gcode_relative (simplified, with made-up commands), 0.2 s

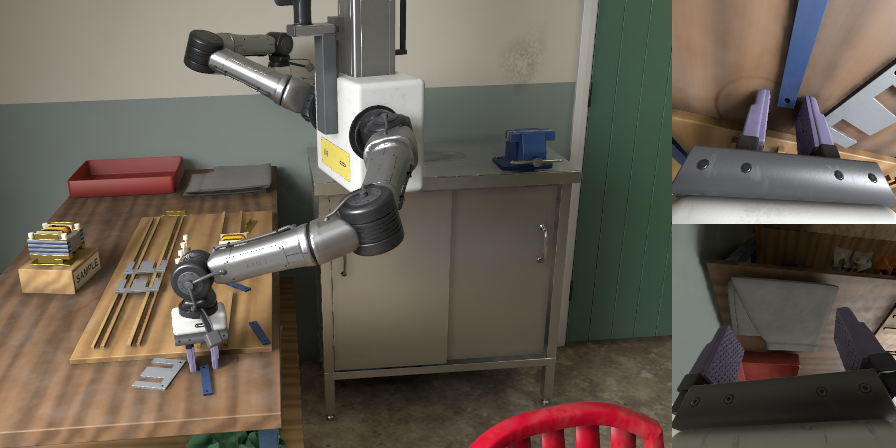R 48 -623 283, 0 0 -100, 0 100 0, 94. L 527 471 12, 0 0 -100, 99 -11 0, 30. Base. Camera 682 1652 703, -32 -88 -35, -94 35 -2

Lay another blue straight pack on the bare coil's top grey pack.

T2 G91 G1 X0.0 Y0.0 Z0.0 A0.0 B0.0 C0.0 S0.0
